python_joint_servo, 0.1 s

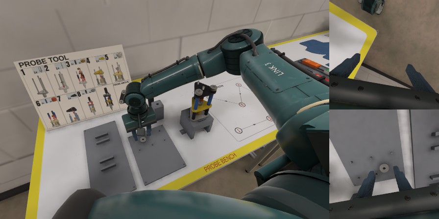R joints 90 26 -116 94 88 -63 68, 457 -108 853, 0 1 -100, 1 100 1, 44. L joints 92 96 -99 136 -95 85 -123, 278 361 967, 0 -1 -100, -29 96 -1, 110. Torso joints 429. Base. Head -26 46. Camera 102 -35 1358, 63 -30 -72, -43 -90 0
right.servo_j([1.567, 0.460, -2.027, 1.632, 1.538, -1.107, 1.190])
right.gripper.move(0.044)
left.servo_j([1.613, 1.678, -1.727, 2.376, -1.654, 1.491, -2.146])
left.gripper.move(0.110)
torso.move(0.429)
base.move(0.000, 0.000, 0.000)
head.move(-0.450, 0.798)

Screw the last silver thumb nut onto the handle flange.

right.servo_j([1.543, 0.452, -2.034, 1.616, 1.521, -1.090, 1.192])
